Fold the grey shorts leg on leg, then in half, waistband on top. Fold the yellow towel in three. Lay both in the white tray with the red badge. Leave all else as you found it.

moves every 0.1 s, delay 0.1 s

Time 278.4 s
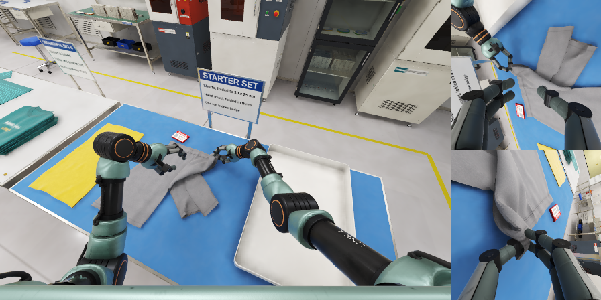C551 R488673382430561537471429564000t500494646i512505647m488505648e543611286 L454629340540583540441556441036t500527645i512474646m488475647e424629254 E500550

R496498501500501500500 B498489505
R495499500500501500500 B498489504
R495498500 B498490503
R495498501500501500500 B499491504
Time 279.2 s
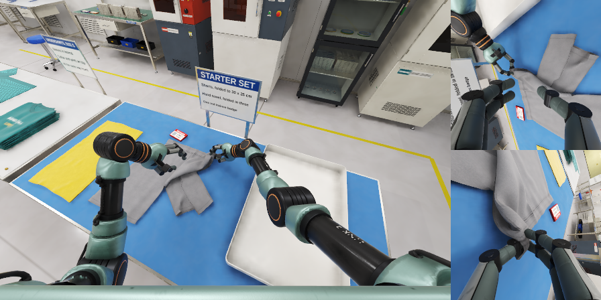C551 R484673384431561538473429565000t500494646i512505647m488505648e540607289 L454629340540583540441556441036t500527645i512474646m488475647e423629254 E500550

R497498499 B498493503
R498498499 B499494502
R498498499 B499494502
R498499500 L500499499 B499495502
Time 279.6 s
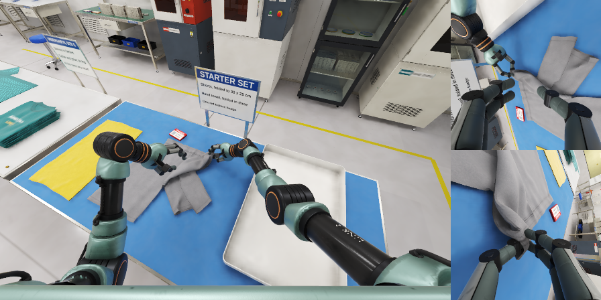C551 R482673385431562539473429565000t500494646i512505647m488505648e539606291 L454629340540583540441556442036t500527645i512474646m488475647e423629255 E500550

R498499500500501500500 B499496502
B500497501
R499498498 B500497501
hold
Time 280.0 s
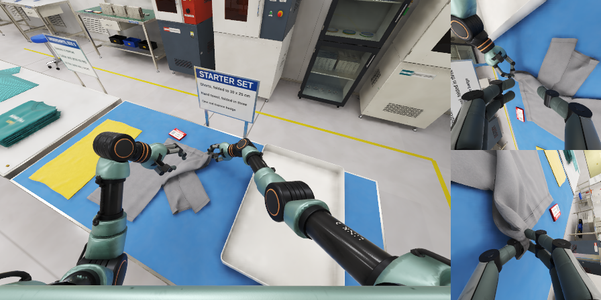C551 R481673385432562539474429565000t500494646i512505647m488505648e539605291 L454629340540583540441556442036t500527645i512474646m488475647e423629255 E500550

R500498498 B499498501
R500498498
hold
hold
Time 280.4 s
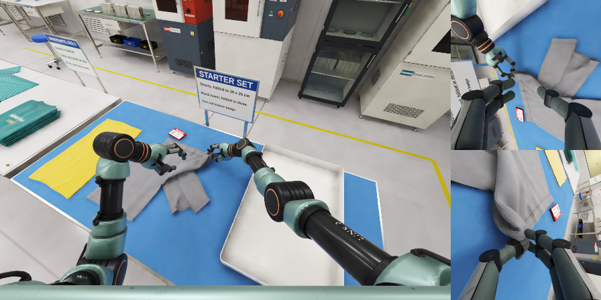C551 R481673385432562539474429565000t500494646i512505647m488505648e539604291 L454629340540583540441556442036t500527645i512474646m488475647e423629255 E500550

hold
L500504500499500500500
L501509500497500501500
L501513500496500501500
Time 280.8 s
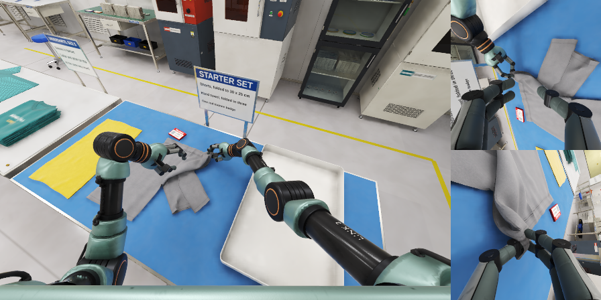C551 R481673385432562539474429566000t500494646i512505647m488505648e539604291 L454630340540583539441555441036t500527645i512474646m488475647e424629255 E500550

L501514500496500501500
L502517499495500501500
L502519499494501502500
L503521498494501502500
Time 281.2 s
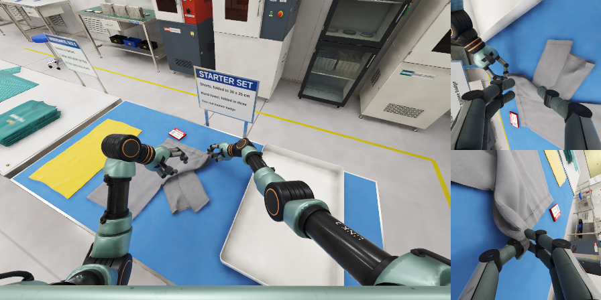C551 R481673385432562539474429565000t500494646i512505647m488505648e539604291 L455637340538587532440550437036t500527645i512474646m488475647e428630255 E500550

L504522497494501502500
L505524495493502502500
L505524494492502502500
L506524493492502502500
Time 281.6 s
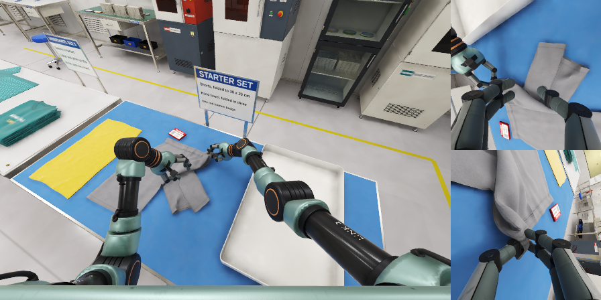C551 R481673385432562539474429566000t500494646i512505647m488505648e539604291 L456648339536590522437541434036t500527645i512474646m488475647e433631255 E500550

L508524492492503502500
L509525491492503501500
L509524490492503501500
L510523489492504502500
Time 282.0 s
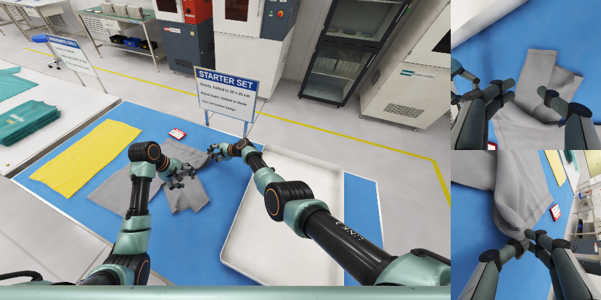C551 R481673385432562539474429566000t500494646i512505647m488505648e539604291 L459659335535593509434532432036t500527645i512474646m488475647e439631255 E500550

L511521488492505502500
L511520487492505501500
L511519487492504501500
L510517487493504501500
